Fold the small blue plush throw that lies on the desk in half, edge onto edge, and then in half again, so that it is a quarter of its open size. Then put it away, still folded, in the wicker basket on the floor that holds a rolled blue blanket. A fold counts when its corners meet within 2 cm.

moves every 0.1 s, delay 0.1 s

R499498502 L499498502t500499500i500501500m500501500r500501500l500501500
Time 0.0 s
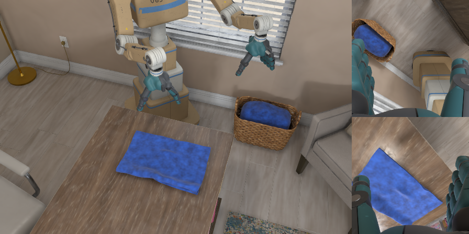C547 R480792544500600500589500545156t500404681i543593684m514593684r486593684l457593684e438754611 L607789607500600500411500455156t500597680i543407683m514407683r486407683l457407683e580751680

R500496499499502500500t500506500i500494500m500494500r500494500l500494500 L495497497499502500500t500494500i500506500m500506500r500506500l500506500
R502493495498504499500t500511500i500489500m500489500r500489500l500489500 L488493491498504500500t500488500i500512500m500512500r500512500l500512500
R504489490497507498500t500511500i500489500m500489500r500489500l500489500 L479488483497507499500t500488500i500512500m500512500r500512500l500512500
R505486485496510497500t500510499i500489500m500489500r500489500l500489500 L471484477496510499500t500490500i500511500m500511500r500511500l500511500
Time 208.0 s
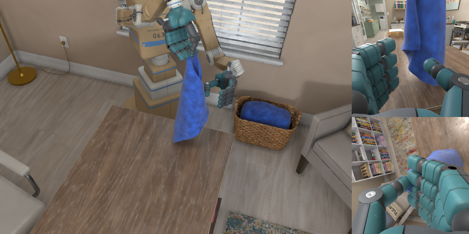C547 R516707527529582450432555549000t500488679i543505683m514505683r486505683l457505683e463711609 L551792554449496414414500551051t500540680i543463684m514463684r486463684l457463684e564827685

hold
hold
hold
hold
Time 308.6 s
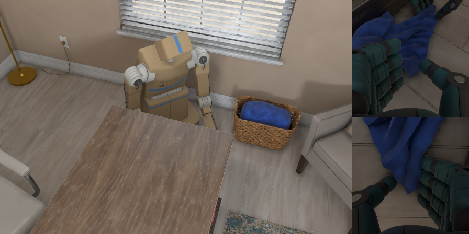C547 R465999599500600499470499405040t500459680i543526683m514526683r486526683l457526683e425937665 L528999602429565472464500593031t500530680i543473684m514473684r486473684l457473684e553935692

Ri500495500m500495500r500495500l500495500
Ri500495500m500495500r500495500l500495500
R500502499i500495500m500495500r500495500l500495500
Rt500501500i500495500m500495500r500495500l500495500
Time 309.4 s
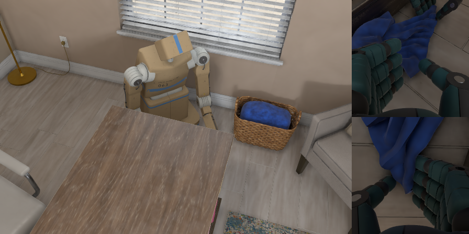C547 R465999598500600499470499405030t500458680i543514683m514514683r486514683l457514683e425938665 L528999602429565472464500593031t500530680i543473684m514473684r486473684l457473684e553935692

Rt500501500i500495500m500495500r500495500l500495500
Ri500495500m500495500r500495500l500495500
Ri500495500m500495500r500495500l500495500
Rt500501500i500495500m500495500r500495500l500495500
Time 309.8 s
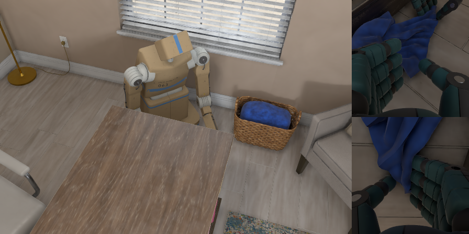C547 R465999598500600499470499405025t500458680i543508684m514508684r486508684l457508684e425938665 L528999602429565472464500593031t500530680i543473684m514473684r486473684l457473684e553935692

Rt500504499i500499499m500499499r500499499l500499499
Rt500514497i500496498m500496498r500496498l500496498
Rt500524494i500493496m500493496r500493496l500493496
Rt500526493i500491496m500491496r500491496l500491496
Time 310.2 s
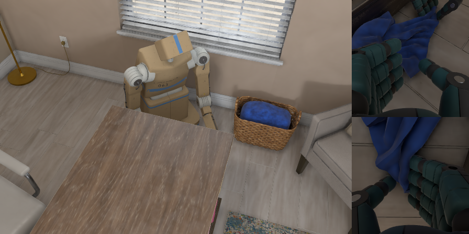C547 R465999599500600499470499405018t500461679i543505682m514505682r486505682l457505682e425938665 L528999602429565472464500593031t500530680i543473684m514473684r486473684l457473684e553935692

Rt500522494i500492497m500492497r500492497l500492497
Rt500516495i500493498m500493498r500493498l500493498
Rm500493498
Rt500516495i500493498r500493498l500493498
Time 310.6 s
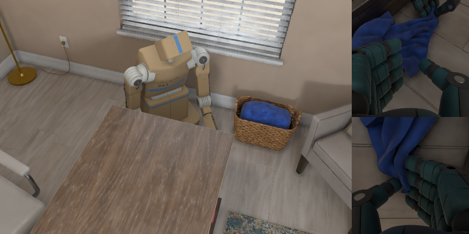C547 R465999598499600498470498405002t500472677i543499681m514500681r486499681l457499681e426938666 L528999602429565472464500593031t500530680i543473684m514473684r486473684l457473684e553935692

R500498500t500517495l500494498 L499499501499501502500
R501492501500499497500 L494500504497504506500
R503485502500499494500 L489500506495508509500
R504481502500499492500t500518494 L487500507496510507500
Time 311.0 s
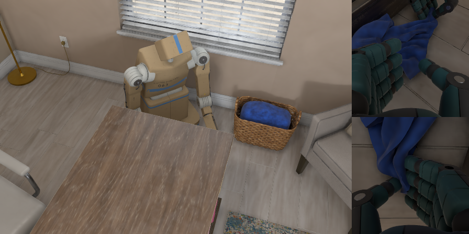C547 R465999598502600498471498404001t500472678i543499681m514499681r486499681l457499681e423937667 L526999603424560474468501595031t500530680i543473684m514473684r486473684l457473684e555934689

R506482502500499492500 L488501506497510504500
R508485503499498492500 L490504505498508503500
R511489504499497492500 L494508504499505501500
R514492505499497492500 L497508502
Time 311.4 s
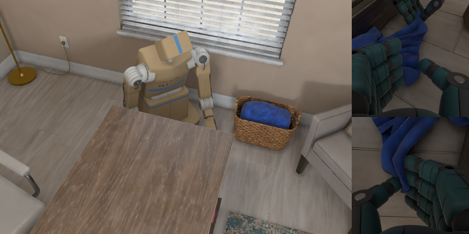C547 R469999599514599497473501404001t500472678i543499681m514499681r486499681l457499681e419936670 L522999605417553482480503598031t500530680i543473684m514473684r486473684l457473684e557931681

R516495505499497492500 L499507501
R516496505499497493500 L500506501
R516496505498497493500 L500506501
R517496505498497493500 L500506500501500499500
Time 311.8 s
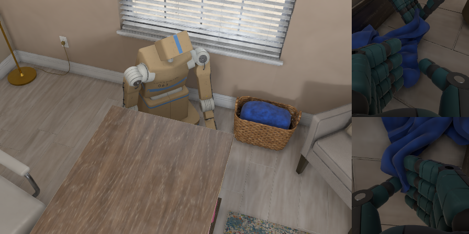C547 R476999601525597496477502403001t500472678i543499681m514499681r486499681l457499681e420936673 L521999606417553482481503598031t500530680i543473684m514473684r486473684l457473684e558929676

R517497506499497493500 L500505501502500497500
R515497506499497493500 L500505501503500493500
R512497505498498494500 L499504501504500492500
R507497502 L499501500502500495500
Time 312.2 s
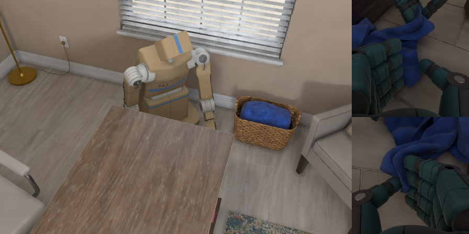C547 R483999603535594495481501402001t500472678i543499681m514499681r486499681l457499681e421936676 L521999606421559485482501598031t500530680i543473684m514473684r486473684l457473684e556929676

L500500501501500498500l500499500
R501499500500499499500
hold
Ll500498500
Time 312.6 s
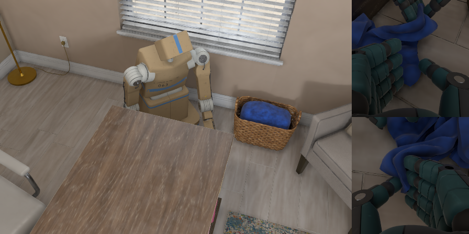C547 R484999604537593494482501402001t500472678i543499681m514499682r486499681l457499681e421936676 L521999605423562485482500598030t500530680i543474683m514474683r486474683l457474683e556930676

L501498502500499501500
L503491502499497507500
L504484504498495512500l500498500
L499484507498496509500l500499500
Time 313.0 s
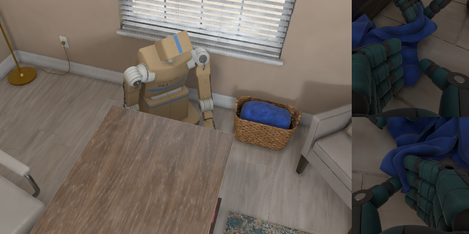C547 R484999604537593494482501402001t500472678i543499681m514499682r486499681l457499681e421936676 L522999606419556483479500598031t500530680i543473684m514473684r486473684l457473683e558930678

L493490511
L493501509
L496510504
L499513501
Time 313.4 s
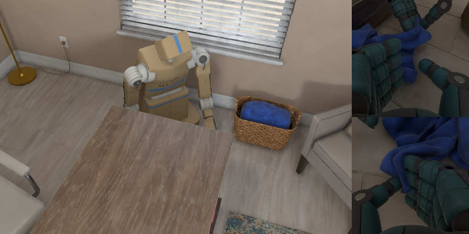C547 R484999604537593494482501402001t500472678i543499681m514499682r486499681l457499681e421936676 L520999609417552480476500597031t500530680i543473684m514473684r486473684l457473684e557931681

L500510501
L501504501
L500503503
hold
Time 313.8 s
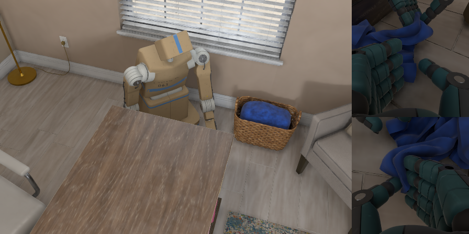C547 R484999604537593494482501402001t500472678i543499681m514499682r486499681l457499681e421935676 L520999608416551480477501597029t500530680i543475683m514475683r486475683l457475683e559928675

R500498500 L500503504501500499500
Ll500496501
R500496500 L502502504t500503500i500495501m500495501r500495501l500492501
R501490500500499498500 L507497505t500509500i500489501m500489501r500489501l500485501
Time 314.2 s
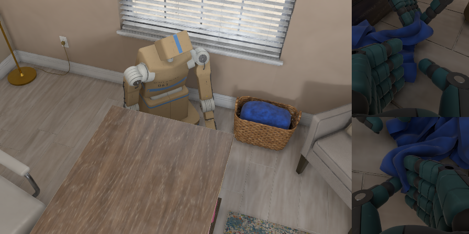C547 R484999604537593494482501402001t500472678i543499681m514499682r486499681l457499681e421936676 L520999608417551479477501597029t500530680i543475683m514475683r486475683l457475683e558929675

R502482501499497495500 L514490507t500510500i500488501m500488501r500488501l500482501
R502474501498496492500 L520482507l500482500
R503469501498496491500 L520476506l500493500
R505468501499495490500 L522477507500499501500l500498500
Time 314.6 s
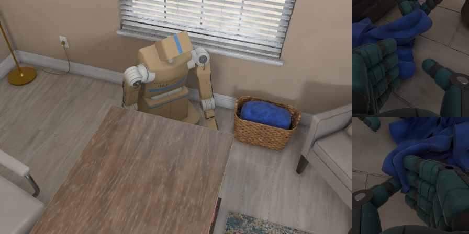C547 R485999604545589494486500401001t500472678i543499682m514499682r486499681l457499681e415934677 L526999610417552480477500597050t500538680i543463684m514463684r486463684l457463684e560933686

R506468501499495490500 L524480508500497501500l500501500
R508468501498495490500 L524484508500495501500
R511469500498494489500 L525488509499494501500
R513470500498494489500 L526493510499492502500
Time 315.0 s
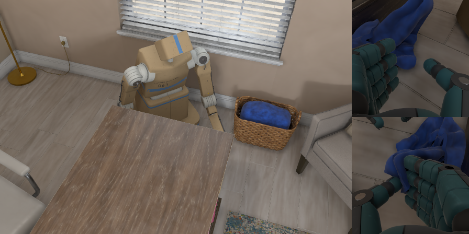C547 R489998604558582495494499400001t500472678i543499682m514499682r486499682l457499682e408932676 L537999613418552475471500596051t500540680i543463684m514463684r486463684l457463684e564934696

R515471500498494490500 L526496510499490502500
R516471500498494490500 L526497510499489501500
R516471500498494490500 L526499510499488501500
R516472500498494490500 L525499510499488502500
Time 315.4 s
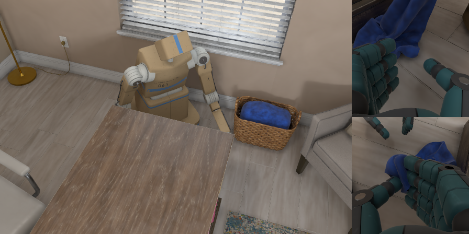C547 R496986604569572498502496400001t500472678i543499682m514499682r486499682l457499682e405932674 L548999617422550463457501590051t500540680i543463684m514463684r486463684l457463684e569934706

R516472500498494489500 L525499510499488502500
R516471500498494489500 L524499509499489501500
R517471500498495490500 L523499508499490501500
R518472500498495490500 L520499507499491501500
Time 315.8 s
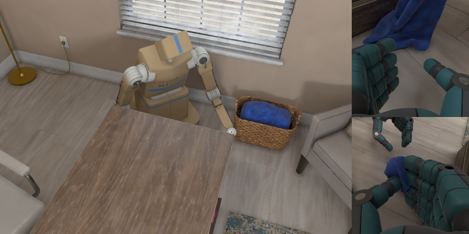C547 R503973604579561502510491401001t500472678i543499682m514499682r486499682l457499682e405932670 L560999620428548449442500582051t500540680i543463684m514463684r486463684l457463684e572933714

R519473499498495490500 L516499506500492500500
R519474498498496491500 L511499504500494500500
R520474498498496492500 L508499504500497500500
R522474498498496492500 L505499502
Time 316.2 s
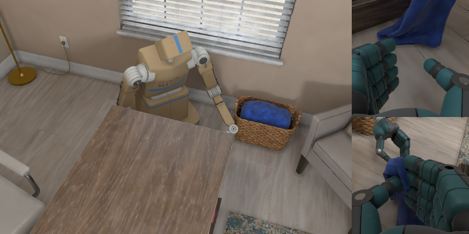C547 R511962603587550506514486402001t500472678i543499682m514499682r486499682l457499682e408934666 L566999622433547442434500575051t500540680i543463684m514463684r486463684l457463684e573933718

R522476497498497492500
R522476497498497492500
R522476497498497492500
R523475498498497492500
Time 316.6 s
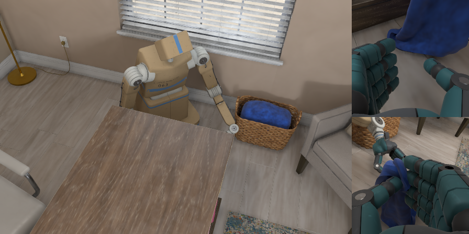C547 R521952601591540509518481403001t500472678i543499682m514499682r486499682l457499682e415936662 L567999622434547442434500575051t500540680i543463684m514463684r486463684l457463684e574933718

R522475498498498493500
R520477497498498493500
R519479498499497494500
R515483498499498495500
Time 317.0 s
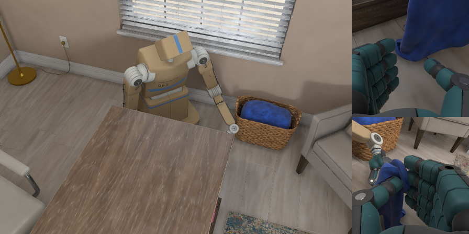C547 R531942600595530511519477405001t500472678i543499682m514499682r486499682l457499682e423937658 L567999622434547442434500575051t500540680i543463684m514463684r486463684l457463684e574933718

R510488499499499496500
R505493500
hold
hold
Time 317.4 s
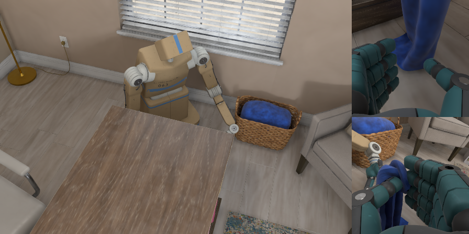C547 R535938600596526513519475405001t500472678i543499682m514499682r486499682l457499682e426938657 L567999622434547442434500575051t500540680i543463684m514463684r486463684l457463684e574933718

hold
hold
hold
R499499500
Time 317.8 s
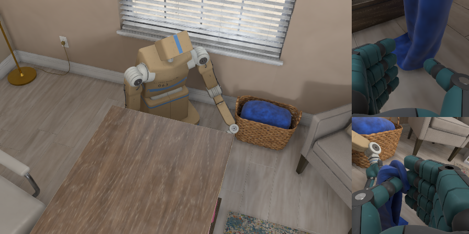C547 R535938600596526513519475405001t500472678i543499682m514499682r486499682l457499682e426938657 L567999622434547442434500575051t500540680i543463684m514463684r486463684l457463684e574933718

hold
hold
hold
hold
